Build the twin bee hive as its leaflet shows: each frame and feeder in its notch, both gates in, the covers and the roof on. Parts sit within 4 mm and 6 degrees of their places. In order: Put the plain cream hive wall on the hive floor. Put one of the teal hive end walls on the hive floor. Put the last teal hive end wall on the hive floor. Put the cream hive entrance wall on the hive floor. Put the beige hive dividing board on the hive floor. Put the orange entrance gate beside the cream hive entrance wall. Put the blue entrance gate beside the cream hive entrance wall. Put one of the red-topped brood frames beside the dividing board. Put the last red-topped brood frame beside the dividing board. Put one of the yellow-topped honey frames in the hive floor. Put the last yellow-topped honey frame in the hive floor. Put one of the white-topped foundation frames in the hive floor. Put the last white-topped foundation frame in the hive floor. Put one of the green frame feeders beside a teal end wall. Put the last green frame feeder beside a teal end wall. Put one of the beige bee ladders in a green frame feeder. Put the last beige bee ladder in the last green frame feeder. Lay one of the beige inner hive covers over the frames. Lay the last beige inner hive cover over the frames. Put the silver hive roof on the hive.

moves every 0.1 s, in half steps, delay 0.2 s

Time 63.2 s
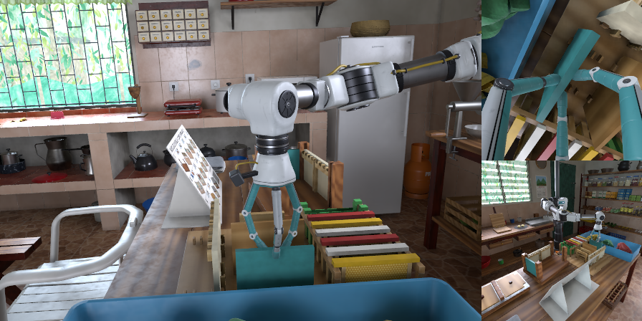C514 R509584412503600498495502600020t500492700i518511700m483511700e566513481

R512358522
R521360544500498502500
R528368569
R538390597500496502500e516442604
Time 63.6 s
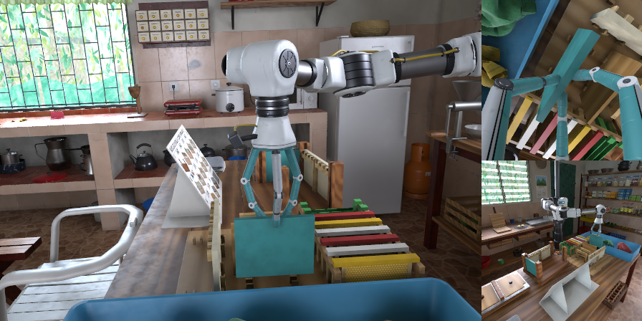C514 R510566413503600498495502600020t500492700i518511700m483511700e565503482

R543412617500496502500e527432627
R547434631500496502500
R551450635500496502500
R553460637500496502500e555470633
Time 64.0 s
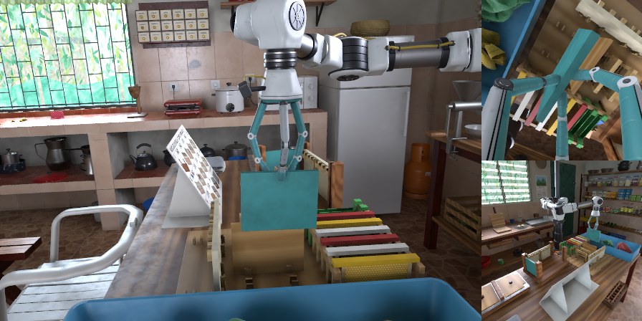C514 R514547426501600497493503600020t500492700i518511700m483511700e567494497

R555464637e565468631
R555466637502496502500e573468626
R555468639500496502500
R553470639500496502500
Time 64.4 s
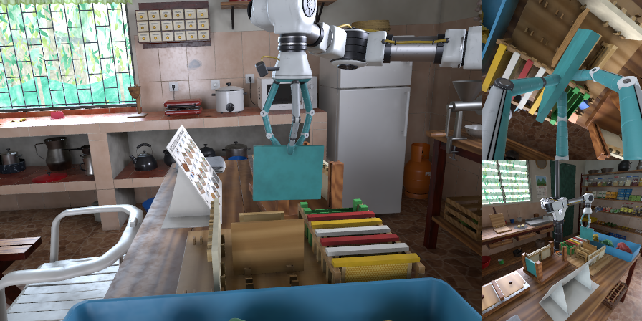C514 R522540448498600497491503600020t500492700i518511700m483511700e575488519

R553468639500496502500
R553468637502496502500
R557468637502496502500
R557468637502496502500
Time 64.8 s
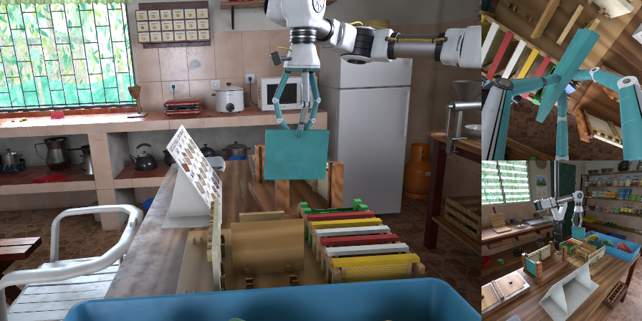C514 R530536470497600496489503599020t500492700i518511700m483511700e588485538

R557468639500496504500
R555466639500496504500
R553470637500496504500
R547492625500496502500
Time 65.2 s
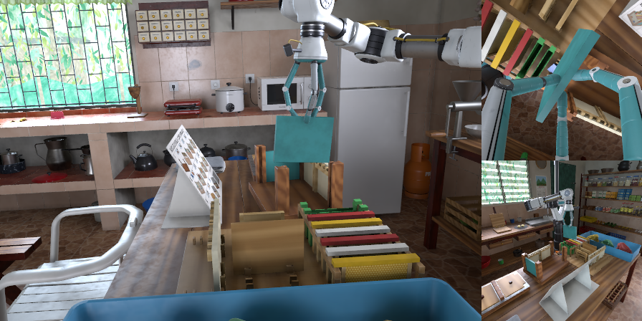C514 R538531493495600497486503599020t500492700i518511700m483511700e604485553

R540520607500496502500e599514548
R528542571
R517546538502498500500
R510534512
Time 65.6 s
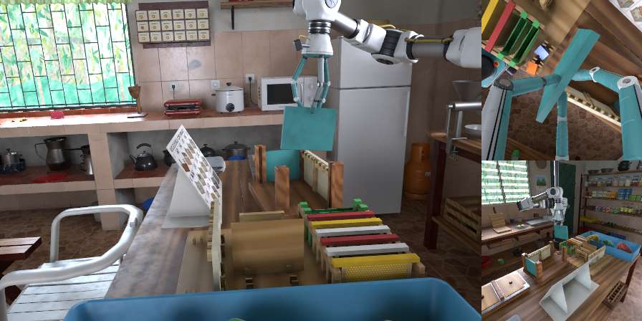C514 R545529513493600496484503599020t500492700i518511700m483511700e621487563

hold
hold
hold
hold
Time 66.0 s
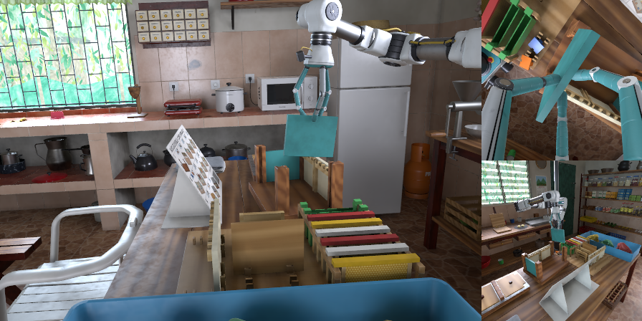C514 R547536519493600496483503599020t500492700i518511700m483511700e626489565

hold
R502506500
R502514502
R502520504
R502520504
hold
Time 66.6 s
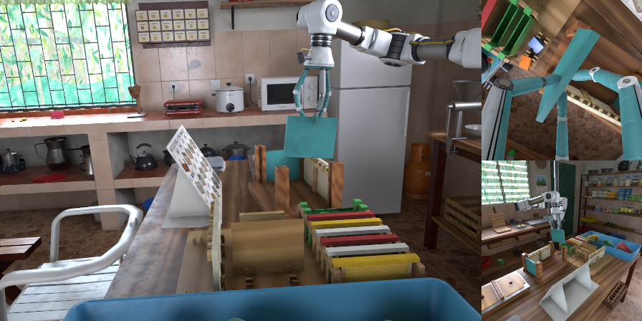C514 R547537519493600496483502599020t500492700i518511700m483511700e626489565

R502506500
hold
hold
hold
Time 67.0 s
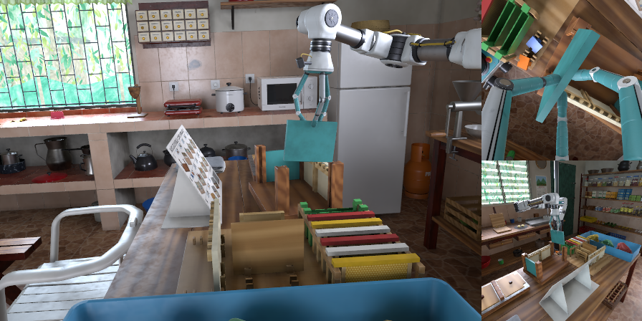C514 R547540520493600496483503599020t500492700i518511700m483511700e627490566

R502496498502502498500
hold
R502496496
R504500496
R504502496
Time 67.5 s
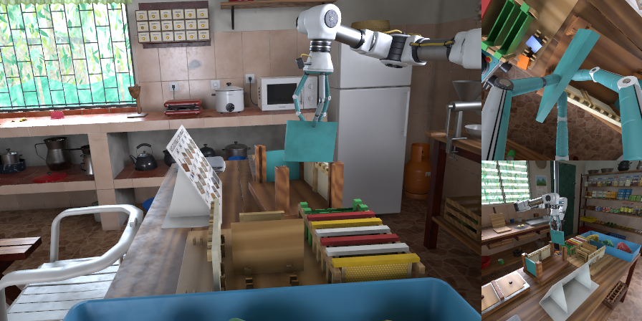C514 R547540520494600497484502599020t500492700i518511700m483511700e627490566

R504506496
R502510496
R502512496
R504510496
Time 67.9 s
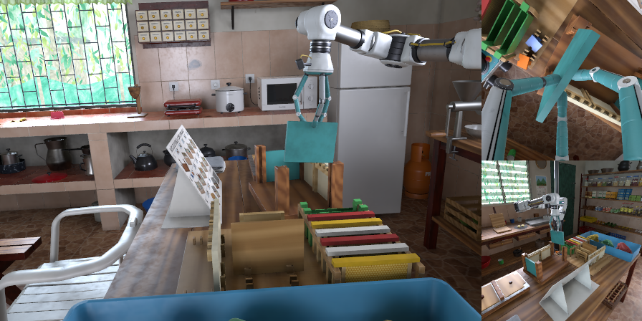C514 R547541520494600497484502599020t500492700i518511700m483511700e627490565

R506506496
R510502498
R512500498
R510500500500500498500
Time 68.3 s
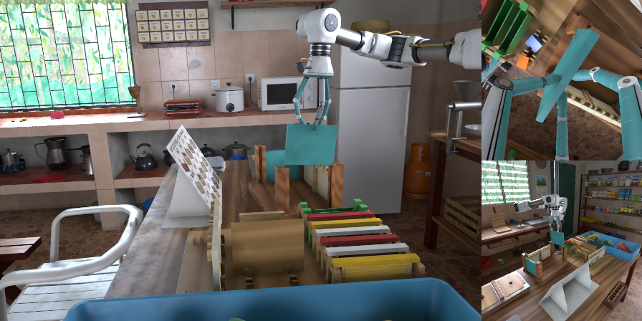C514 R548543520494600497484502599020t500492700i518511700m483511700e627491566

R504502498500500496500
R496504496502500492500
R490508494502500490500
R488508494502500488500
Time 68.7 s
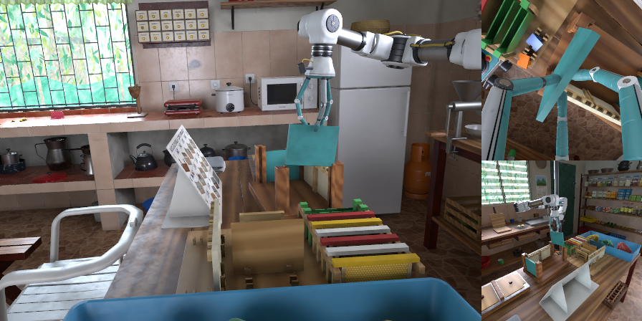C514 R549543520494600497484502599020t500492700i518511699m483511700e628491566

R488508494502500488500
R492506496502500490500
R494506496
R496506498
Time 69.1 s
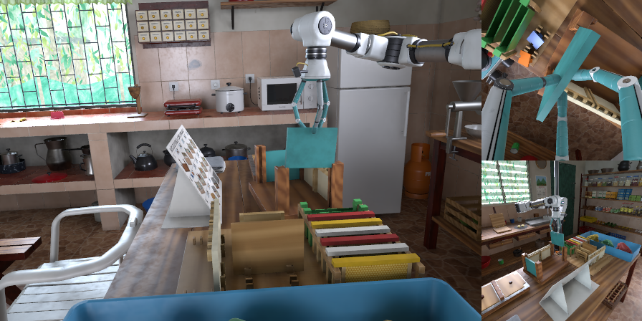C514 R547545520500600498484502599020t500492700i518511699m483511700e623491564

R496508498500500498500
R496508498500500498500
R496508496
R498504496502500498500
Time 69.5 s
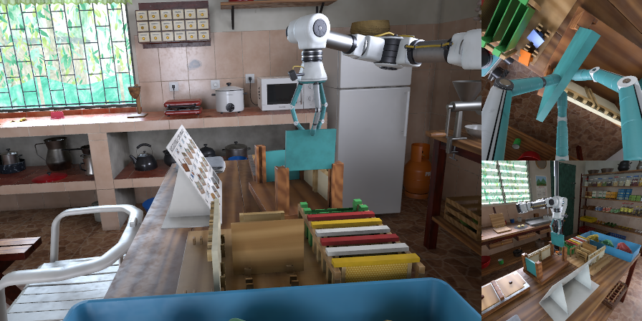C514 R546547520503600499484502599020t500492700i518511699m483511700e621492563

hold
hold
hold
R502516498500500500500
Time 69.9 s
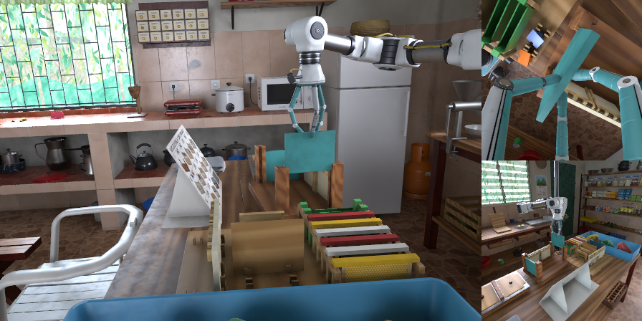C514 R545548519504600499484502599020t500492700i518511699m483511700e620492563

R504536498
R504560498
R502570498
R502576498
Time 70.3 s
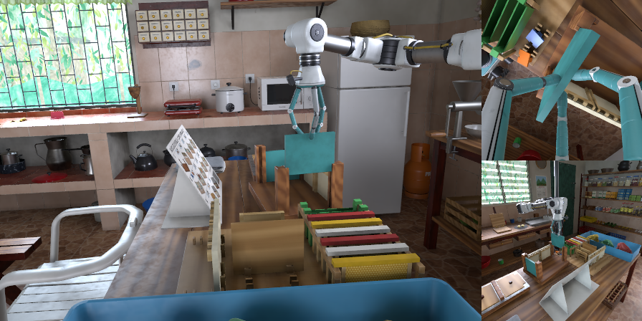C514 R545550519504600499484502599020t500492700i518511699m483511700e620493563

R504580498
R504580498e512520504
R506578498
R506574496
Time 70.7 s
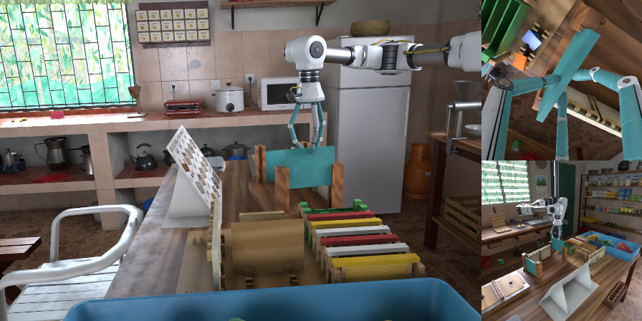C514 R545562519505600499484502599020t500492700i518511699m483511700e621497563

R504568496
R504558498
R504544500
R506526500
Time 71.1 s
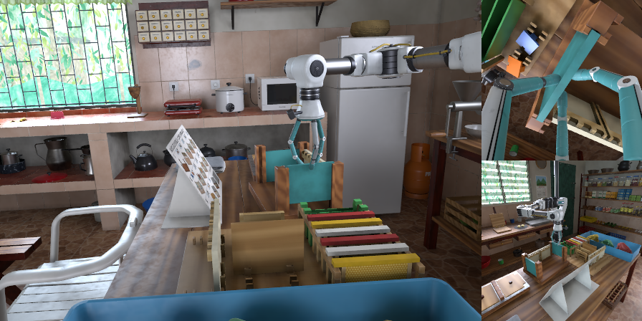C514 R545574519504600499484502599020t500492700i518511700m483511700e621500563

hold
hold
R504500498
hold
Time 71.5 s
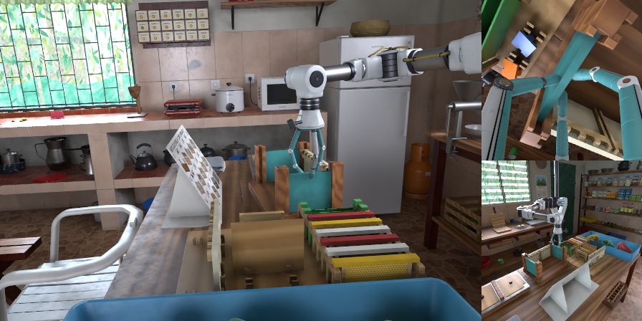C514 R545580520504600499484502599020t500492700i518511700m483511700e621502563

hold
R504498498t500503499i499499500m500499500
R504494498t500501500i500499500
R504492498t500500499i501500500m499500500
R502486498t500500499m498500500
R502470498t500499500i502500500m497500500
R500456498t500499500i502500500m497500500
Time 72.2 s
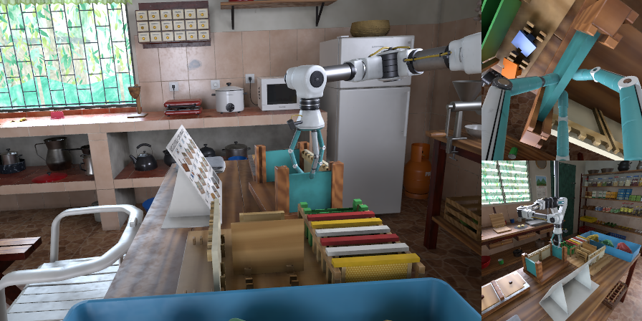C514 R546580520504600499484502599023t500490700i519512700m483512700e621502563

R500458498t500494500i505502500m495502500
Rt500483500i509505500m492504500
Rt500480500i512507500m488506500
Rt500485499i510506499m490505499
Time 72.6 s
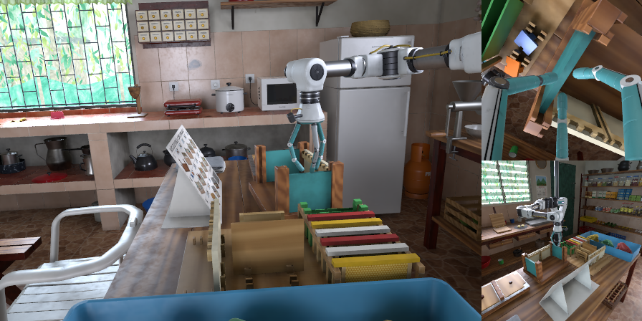C514 R546575520504600499484502599033t500485700i523514700m478514700e621500563

Ri505502499m495502499
Rt500498500i500499500m500499500
R502494496i498498500m503498500
R500480496i496498500
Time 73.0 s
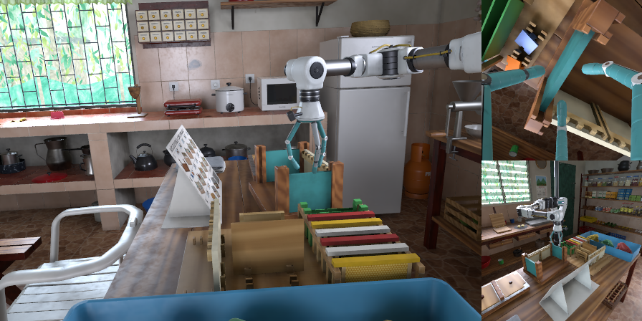C514 R546574520504600499484502599062t500466699i534520699m467519699e621500563

R500466496
R500456496
R502456498
R502468498
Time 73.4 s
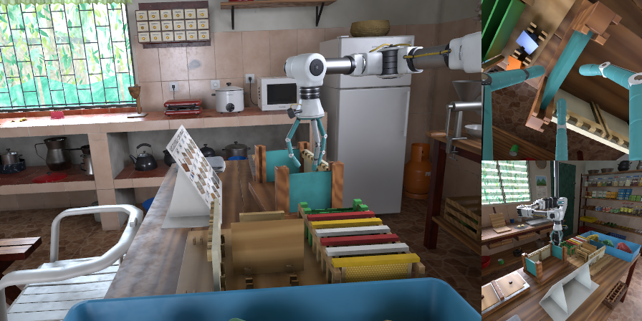C514 R545571520504600499484502599057t500466700i531517699m470517699e621499563

hold
hold
hold
hold
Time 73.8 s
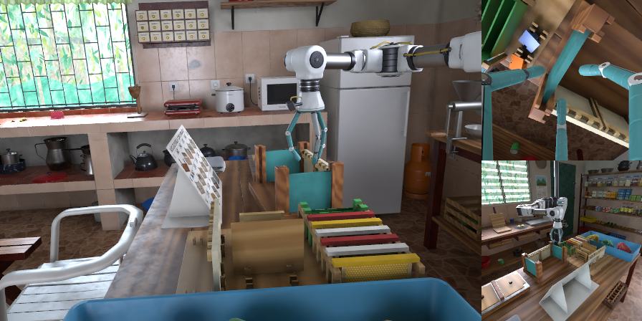C514 R545567520504600499484502599057t500466700i530517699m470517699e621498563

B500499500
B504494500
B511485500
B519474499
B525464499
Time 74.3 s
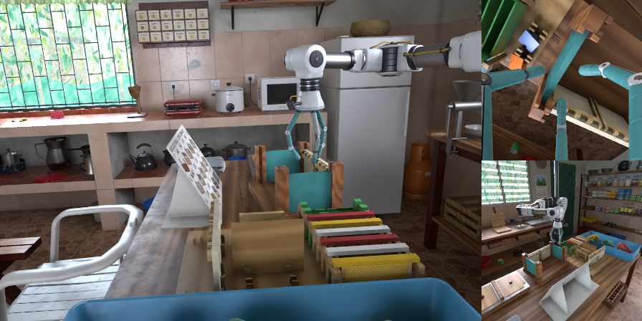C514 R545566520504600499484501599057t500466700i530517699m470517699e621498564

B531455500
B536450500
B538447500
B539447500
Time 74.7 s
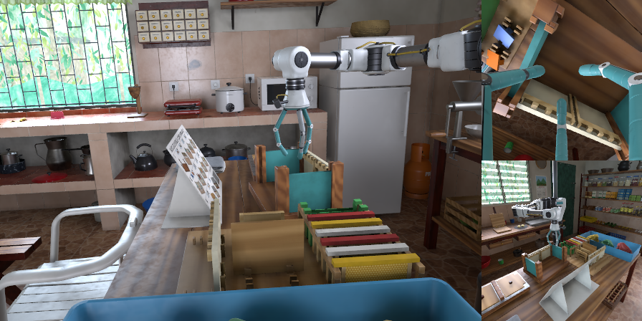C514 R535567537504600499484501599057t500466700i530517699m470517699e613498579

B537449500
B534454500
B530460500
B524468500
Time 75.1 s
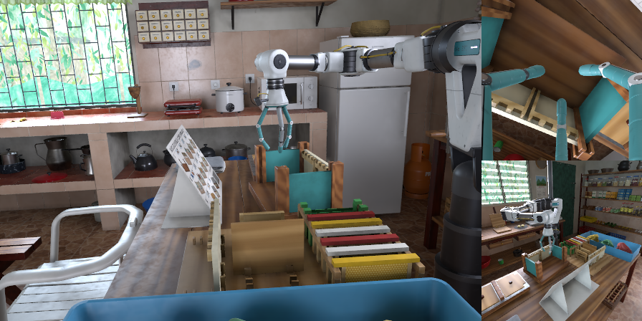C514 R522567562505600498485502599057t500466700i530517699m470517699e600498602

B516478500
B508489500
hold
hold
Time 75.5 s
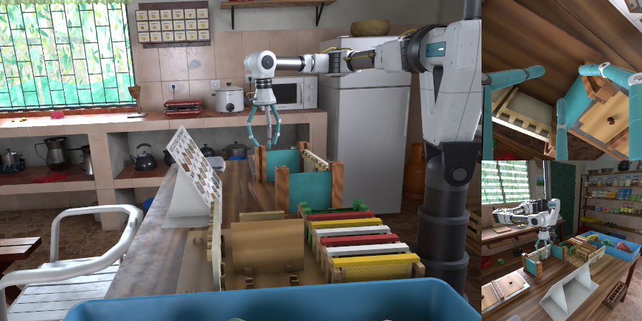C514 R515567575505600498484502599057t500466700i530517699m470517699e590498617

hold
hold
hold
hold
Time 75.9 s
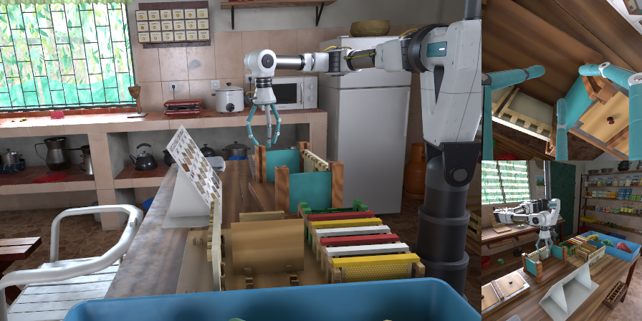C514 R514567573504600499484501599057t500466700i530517699m470517699e589498617

hold
hold
hold
R498484486500504500500t500499500i501500500m499501500
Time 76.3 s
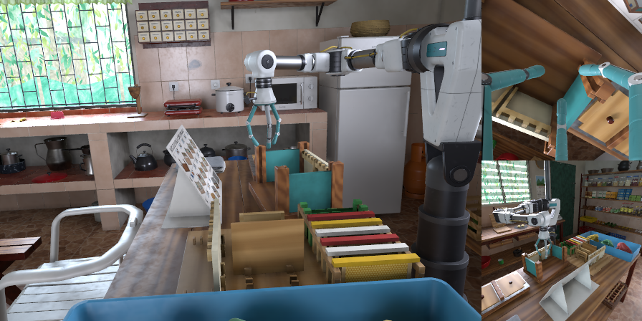C514 R515567575504600499484502599057t500466700i530517699m470517699e590498618

R493472468500512500500t500493500i505503500m495503500
R479474436500524500500t500491500i507504500m493504500
R470488403500536500500
R463502375500546500500i503502500
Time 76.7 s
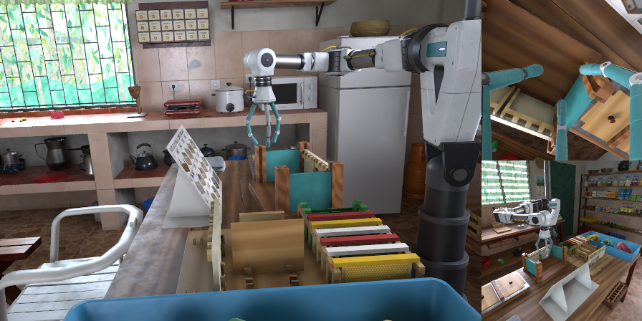C514 R514565572504600499488502599065t500461700i533519699m467519699e589497617

R459508363500552502500
R461510359500554502500
R463508359500554502500
R461508361500554502500
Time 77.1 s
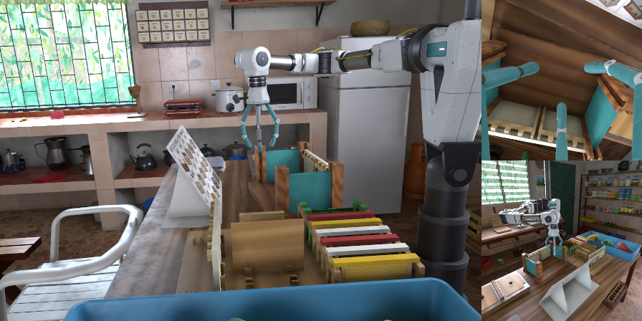C514 R508565554504600498512502599073t500457700i537522699m463521699e577499610

R459508361500554502500e414510418
R457510359500554502500e416508412
R457510357500556502500
R459510355500556502500
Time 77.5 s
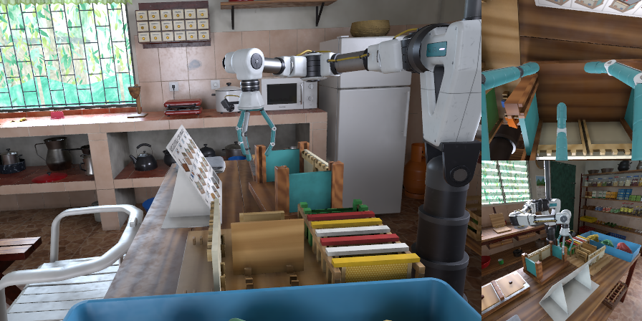C514 R501567533503600497540502591073t500457700i537522699m463521699e562501598

R461510353500556502500
R459512353500554502500
R459512355500554502500
R459512355500554502500
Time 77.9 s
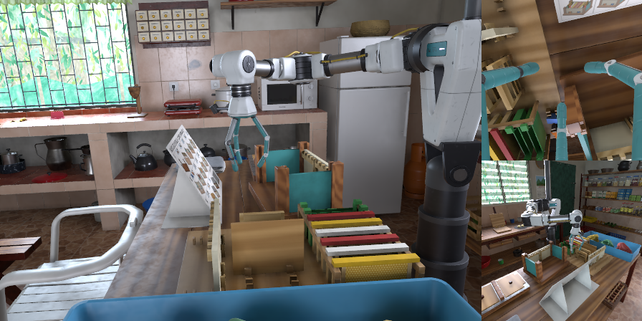C514 R494569510501600497566502575073t500457700i537522699m463521699e549502582

R461510357500554502500
R461510357500554502500
R461510357500556504500
R459510359500556504500
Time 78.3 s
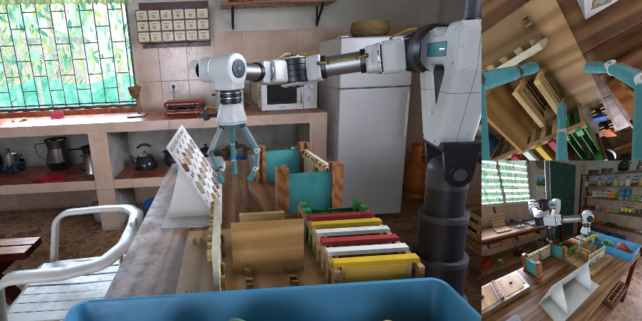C514 R488571488500600497585502553073t500457700i537522699m463521699e540504562

R459510361500554504500
R459512367500552502500
R463516377500546502500
R472524407500536502500
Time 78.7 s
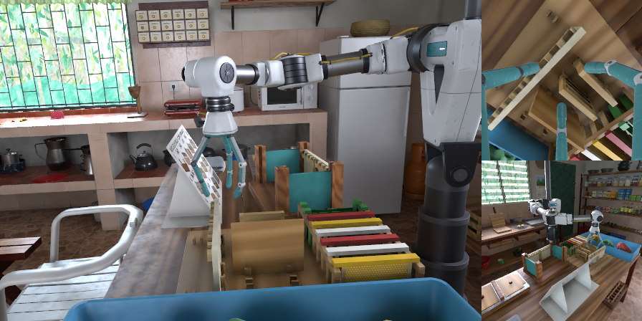C514 R481573466499600497597502525073t500457700i537522699m463521699e535504540

R481530440500524502500
R491524472
hold
R500504496
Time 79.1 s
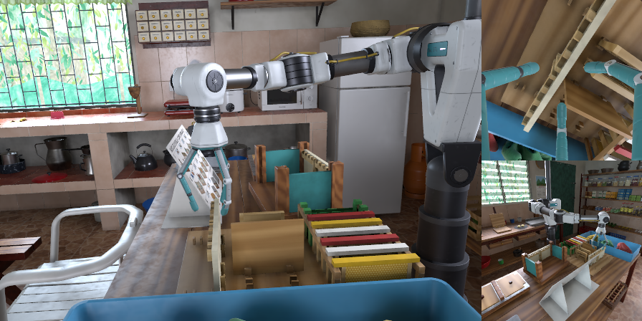C514 R476577452498600498600502506073t500457700i537522699m463521699e534504520

R502500498500500502500
hold
hold
R502514496
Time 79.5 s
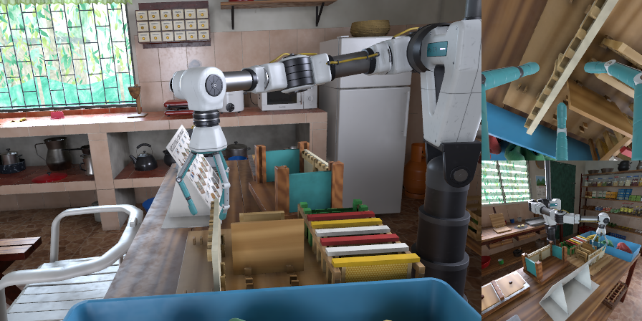C514 R476578451498600498600502505073t500457700i537522699m463521699e535504518

R502532494502500502500
R504544494
R504544494
R504530496
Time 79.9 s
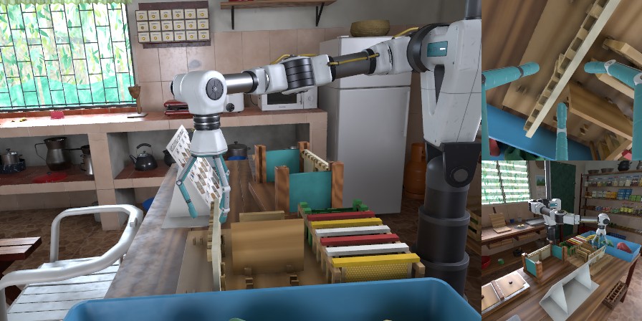C514 R476581451497600498600503505073t500457700i537522699m463521699e535505518

hold
hold
hold
R502500498
